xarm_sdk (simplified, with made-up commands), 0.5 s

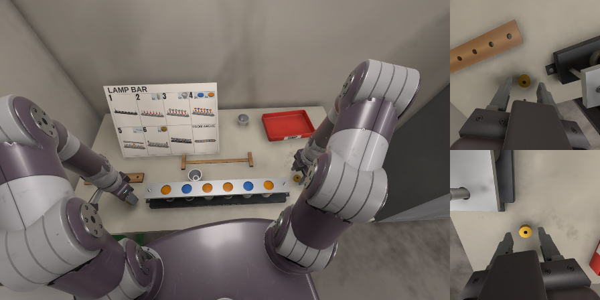R 302 -363 45, 1 -1 -100, 100 7 1, 54. L 335 288 45, 0 0 -100, -64 -77 0, 54. Base. Camera 13 -14 741, 55 -10 -83, -19 -98 0
right.set_servo_cartesian([302.2, -363.5, 45.0, 179.5, 0.4, 94.0])
right.set_gripper_position(489)
left.set_servo_cartesian([335.2, 287.8, 44.8, -180.0, 0.0, -39.5])
left.set_gripper_position(489)
base.move(0.0, 0.0, 0.0)

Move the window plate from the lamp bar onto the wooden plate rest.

right.set_servo_cartesian([279.1, -296.5, 124.6, 179.7, -0.1, 86.4])
right.set_gripper_position(616)
left.set_servo_cartesian([325.3, 215.8, 118.7, -180.2, -0.1, -78.8])
left.set_gripper_position(626)
base.move(0.1, -0.1, 0.0)
